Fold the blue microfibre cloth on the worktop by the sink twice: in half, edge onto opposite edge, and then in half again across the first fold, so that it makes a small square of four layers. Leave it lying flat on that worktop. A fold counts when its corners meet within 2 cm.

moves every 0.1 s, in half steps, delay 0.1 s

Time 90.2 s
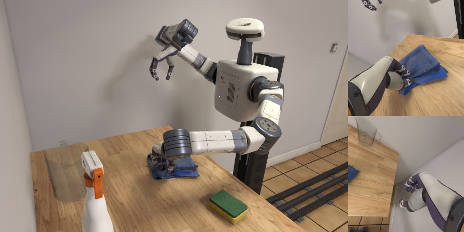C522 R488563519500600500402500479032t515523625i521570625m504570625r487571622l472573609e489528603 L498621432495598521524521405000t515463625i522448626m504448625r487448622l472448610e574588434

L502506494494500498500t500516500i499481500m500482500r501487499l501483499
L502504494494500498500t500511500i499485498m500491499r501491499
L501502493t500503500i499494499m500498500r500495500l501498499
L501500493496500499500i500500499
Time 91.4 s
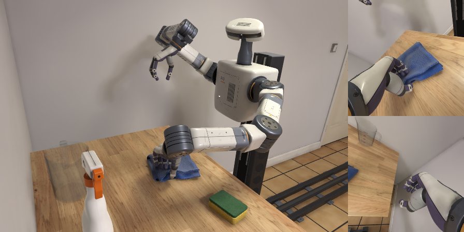C522 R487563519500600500402500479032t515523625i521570625m504570625r487571622l472573609e489528603 L501619427497599512525512404032t515477624i521430626m504430625r487429622l472427609e575585433

L545426492491468498500
L545436505493464497500e587478472
L541456513493464497500e584488478
L534472515495466496500e574492485
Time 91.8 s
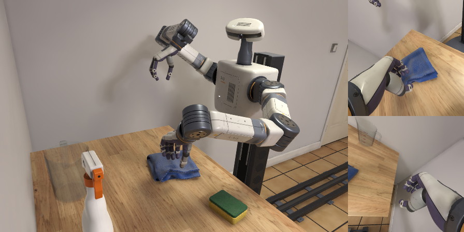C522 R488563519500600500402500479032t515523625i521570625m504570625r487571622l472573609e489528603 L509605426497600506544506411032t515477624i521430626m504430625r487429622l472427609e591581428

L526488513497474497500
L518494509498482499500
hold
L503500503500496500500
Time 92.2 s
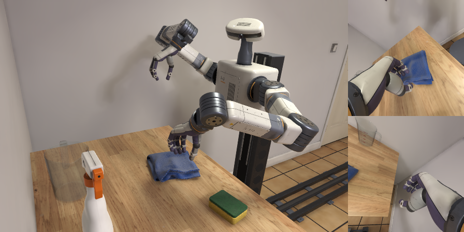C522 R488563519500600500402500479032t515523625i521570625m504570625r487571622l472573609e489528603 L514603428498600503558504419032t515477624i521430626m504430625r487429622l472427609e599581427

hold
hold
hold
L500500500502506501500i500499500m500499500l500499500
L501502498504512501500t500501500r500499500
